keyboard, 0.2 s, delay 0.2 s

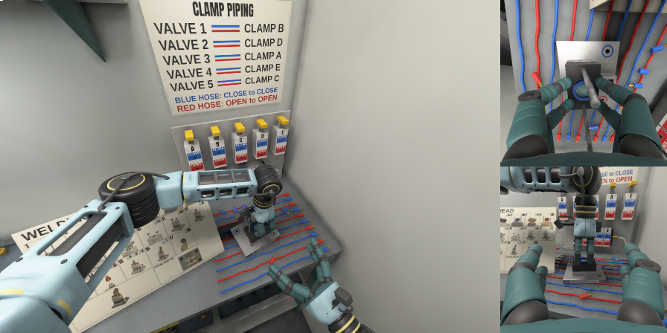R 112 462 204, -51 -7 86, 86 0 51, 112, tips 19 -66 131, 19 66 131, -19 66 131, -19 -66 131. L 26 535 348, -8 99 6, -51 -9 86, 32, tips 19 24 131, 19 -24 131, -19 -22 131, -19 24 131. Base. Camera 1474, 0 62 78, 100 0 0

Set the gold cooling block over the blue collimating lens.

L> d1 r28 x1
